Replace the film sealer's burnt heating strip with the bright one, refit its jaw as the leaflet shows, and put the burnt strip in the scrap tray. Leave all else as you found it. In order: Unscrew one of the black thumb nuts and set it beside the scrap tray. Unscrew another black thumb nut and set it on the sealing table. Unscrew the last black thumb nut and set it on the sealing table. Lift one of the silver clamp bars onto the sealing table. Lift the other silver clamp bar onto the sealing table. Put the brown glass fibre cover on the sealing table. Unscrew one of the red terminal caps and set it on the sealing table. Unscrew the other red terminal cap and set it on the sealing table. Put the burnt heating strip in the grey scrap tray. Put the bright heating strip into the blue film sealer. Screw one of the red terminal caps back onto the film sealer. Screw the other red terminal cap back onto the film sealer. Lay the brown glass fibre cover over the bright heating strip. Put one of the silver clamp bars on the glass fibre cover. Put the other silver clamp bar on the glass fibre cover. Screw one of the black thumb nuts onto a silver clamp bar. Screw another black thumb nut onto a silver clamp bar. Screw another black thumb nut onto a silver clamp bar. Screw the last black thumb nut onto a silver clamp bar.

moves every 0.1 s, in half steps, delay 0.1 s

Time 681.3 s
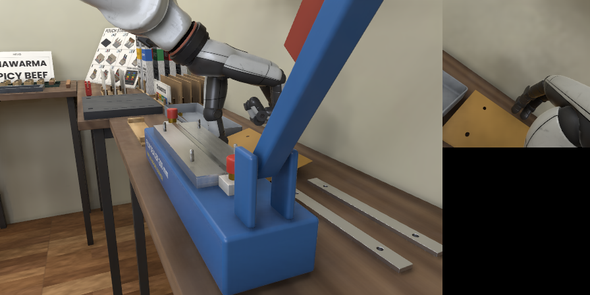C517 R512534391526597502589476538089t521511676i534621678m509622678r486557594l469556585e380458335

R498500500
hold
R498502500
hold
R498498500
hold
hold
R500498498
hold
hold
R500500500
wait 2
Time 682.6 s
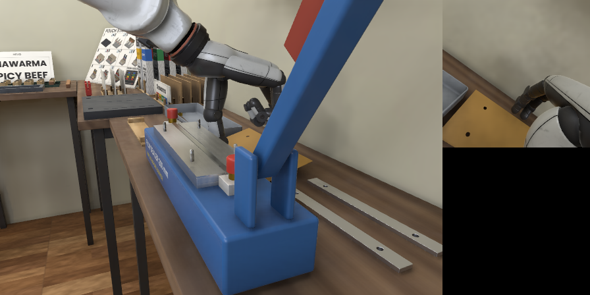C517 R512535391526597502589476538089t521511676i534621678m509622678r486557594l469556585e380458335

R500502498
R502502500
R504502501t500501500
R504502501
R504502501
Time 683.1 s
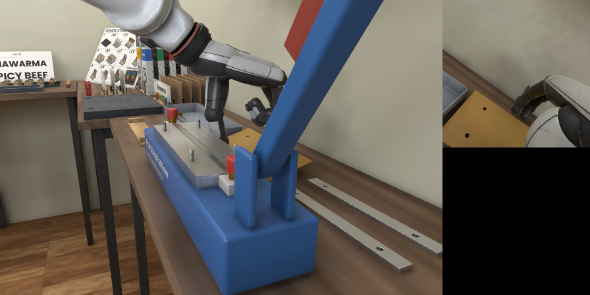C517 R513535391525597502589476538090t521510676i534621678m509622678r486557594l469556585e381458336

R502500500
R502500500
R502500500
R502500500t500502501
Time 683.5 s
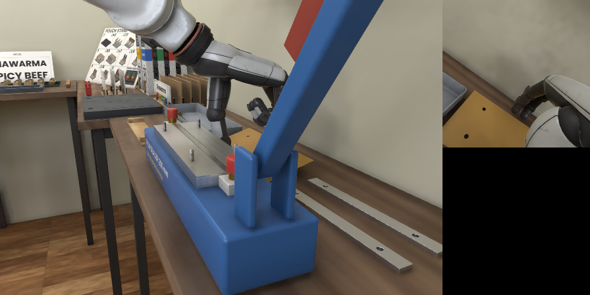C517 R514535392525597502589476538089t521511676i534621678m509622678r486557594l469556585e382458336

R502500500
R502500500
hold
Rt501502500
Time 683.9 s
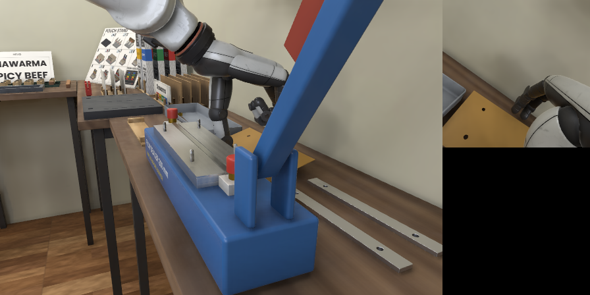C517 R514534392525597502589476538089t521511677i534621678m509622678r486557594l469556585e382458336

hold
hold
Rt500501499
hold
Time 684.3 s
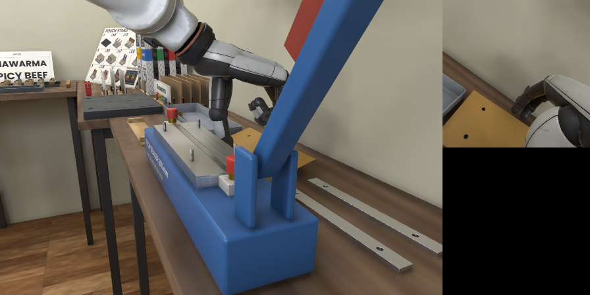C517 R514534392525597502589476538088t521512677i534621678m509622678r486557594l469556585e382458336

hold
hold
R494498497503500494500t500503500i500497500m500497500
R491498496503500492500t500504500i500498500m500499500l501500499
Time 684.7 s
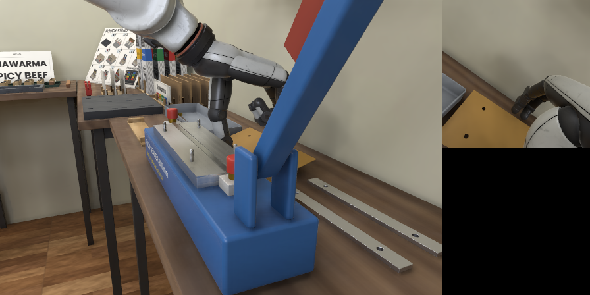C517 R514535392526597502589476538088t521512676i534621678m509622678r486557594l469556585e382458336

R492498497t500508500i500497500m500497500r500501496l501500496
R496498499t500500501i500499500r499500500l501500500
Rr500500501l500500501
Rt500496500
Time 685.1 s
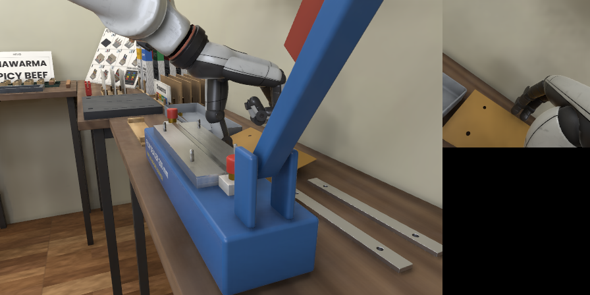C517 R513534391528596503588473538081t521517677i534618678m509619678r486557592l470556584e380458335

hold
hold
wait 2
R496500497t500502500i500497500m500497500
R492502497t500504500i500498500m500498500r500500499l500500499
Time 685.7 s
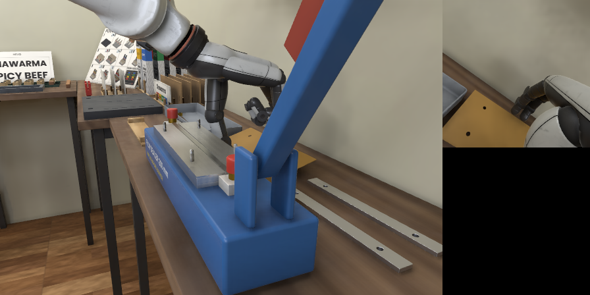C517 R513534391528596503588473538082t521515676i534618678m509618678r486557593l470556584e380458335

Rt500508500i500496500m500496500r500500496l500500496
Rt500508500i500496500m500496500l501501496
Rt500499500i500499500m500499500r500500502l500500502
Ri500501500r500500503l500500503
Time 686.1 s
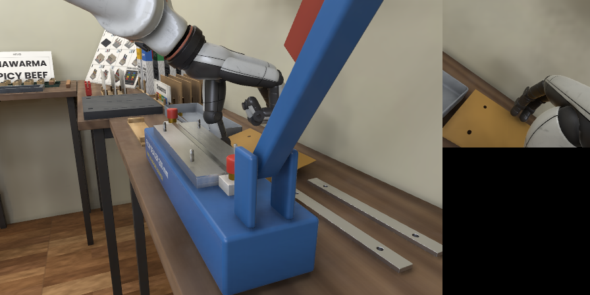C517 R512535391528596503588473538075t521519677i534614678m509617678r486557590l470556581e379458335

Rt500498500m501498499r500500503
Rl500500501
Rt500498500i500501500
Rm500498500
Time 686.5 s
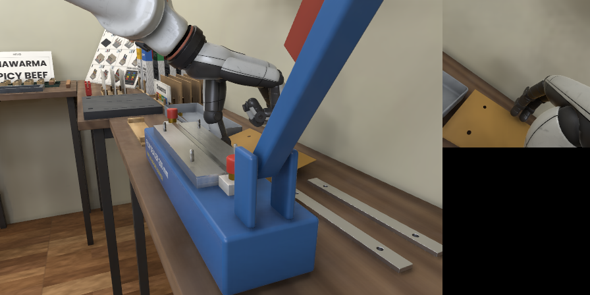C517 R512535391528596503588473538076t521518677i534614678m509616678r486557593l470556584e379458335

Rt500499500i500497500m500499500
Ri500495500
Rm499500500
Ri500495500
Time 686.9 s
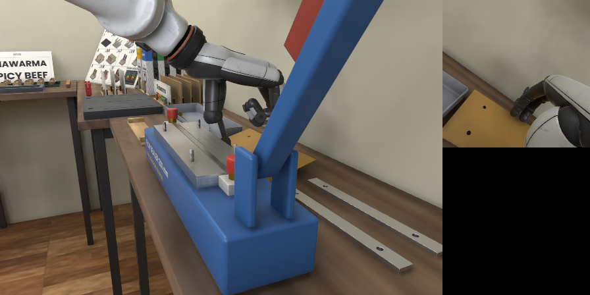C517 R512535391528596503588473538075t521518676i534612678m509616678r486557594l469556585e379458335

Rt500504500i500499500m500498500l501500499
Rt501508500i500497500m500496500r500500496l501500496
Rm500496499
Rr500500496l501501496
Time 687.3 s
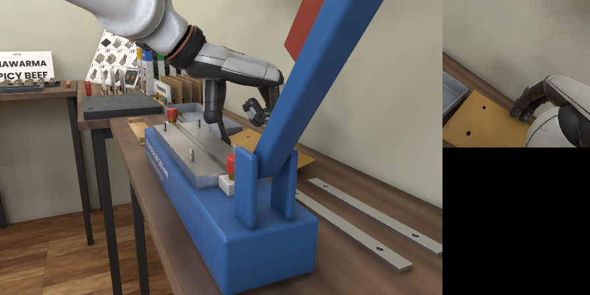C517 R512535391528596503588473538074t521518677i534612678m509616678r486557592l470556583e379458335

Rr500500496l501501496
Rr500500496
Rr500501496l500501497
Rr500501496l500501497
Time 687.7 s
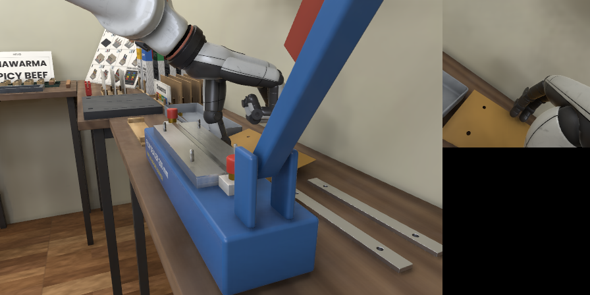C517 R512535391528596503588473538074t521518677i534612678m509616678r486557587l471557578e379458335

hold
R500498500r499501496l500501497
hold
R500496500
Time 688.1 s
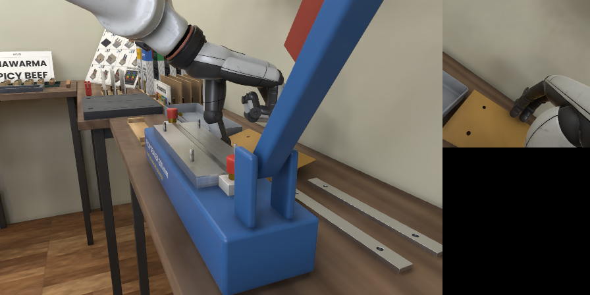C517 R512535391528596503588473538074t521518677i534612678m509616678r486558582l470558574e379458335

Rr500502499l500501499
R498496498
hold
Rr499502499
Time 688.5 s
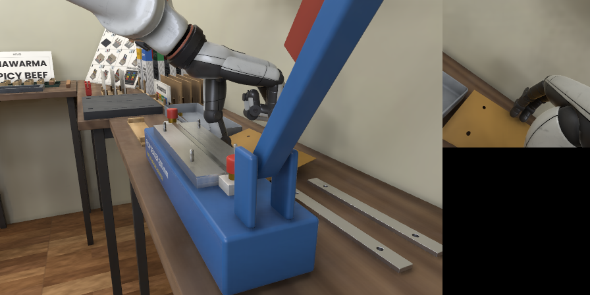C517 R512534391528596503588473538074t521518677i534611678m509616678r486560580l469560573e379458335

hold
hold
R500496500
R500494500
R498492500
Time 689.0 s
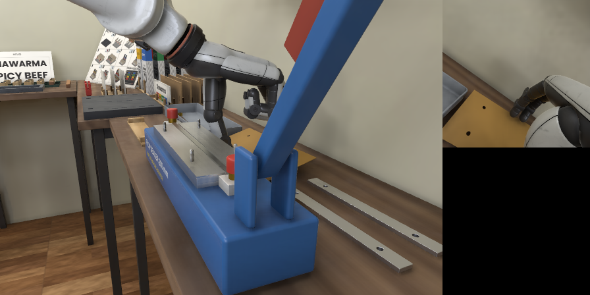C517 R512534391528596503588473538074t521518677i534611678m509616678r485561579l469560572e379458335

R498490500
R500488498
R500490498
hold
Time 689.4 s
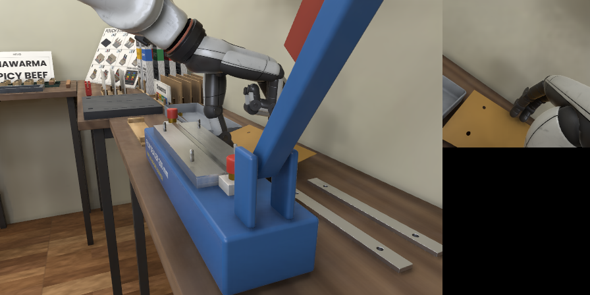C517 R512532391528596503588473538074t521518677i534611678m509616678r485561579l469560572e378458335

hold
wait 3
R498492500
R498484500500500502500
R498472500499502504500
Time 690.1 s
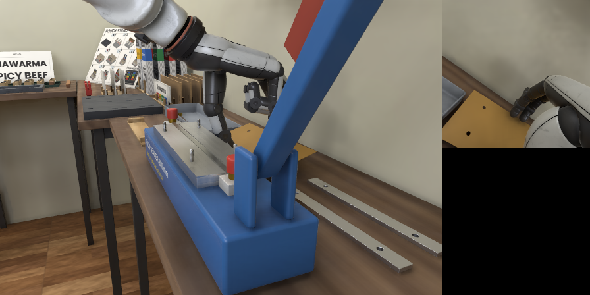C517 R512531391528596503588473538074t521518677i534611678m509616678r485561579l469560572e378458335

R500464498497502504500
R500458498497500506500
R500454498497500508500
R499452496497500508500
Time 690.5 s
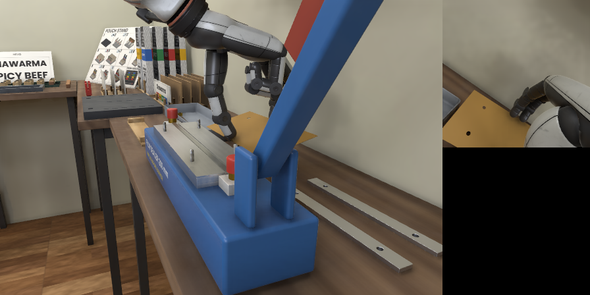C517 R512523391524597501590477538074t521518677i534611678m509616678r485561579l469560572e378458335

R496452491499500508500
R491458482499502506500
R487468473497502506500
R480478466497500506500
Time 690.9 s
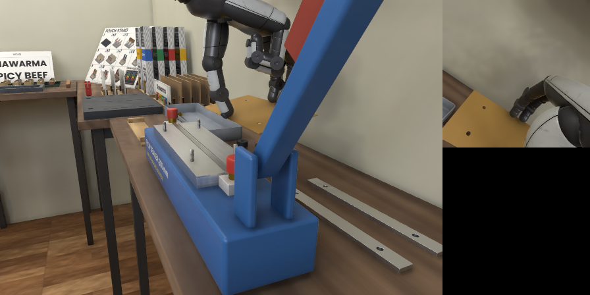C517 R511514389520598500591482537074t521518677i534611678m509616678r485561579l469560572e378458335

R475488461497500506500
R471496460497502508500
R471498460499502508500
R473498460499502508500
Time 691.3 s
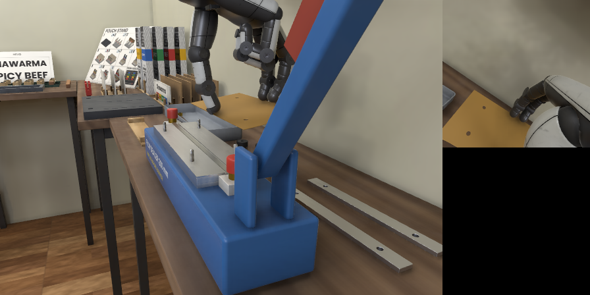C517 R506512380515599498592487537074t521518677i534611678m509616678r485561579l469560572e374458333

R473498460497500506500
R473498460497500506500
R473498460497502508500
R475498461497502508500
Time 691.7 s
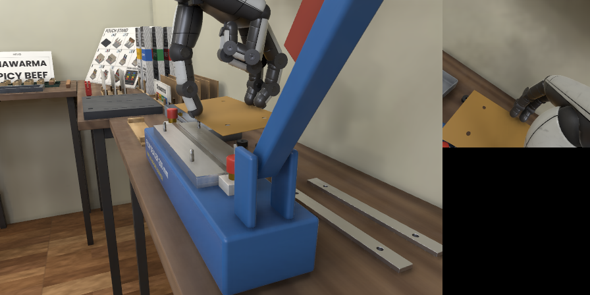C517 R500512372511599497593491536074t521518677i534611678m509616678r485561579l469560572e368458332

R474498463497502508500
R474498463497502508500
R476500465
R480504468497500506500
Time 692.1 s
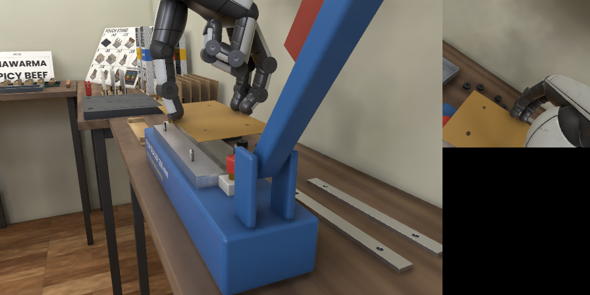C517 R495512364507600495593496535074t521518677i534611678m509616678r485561579l469560572e364458331

R482510474
R489512482
R494510491
R499506496
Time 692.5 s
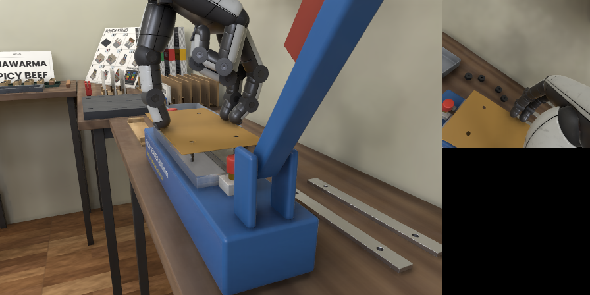C517 R491514359505600494594498535074t521518677i534611678m509616678r485561579l469560572e361458331

hold
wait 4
R498500498
hold
R500502498
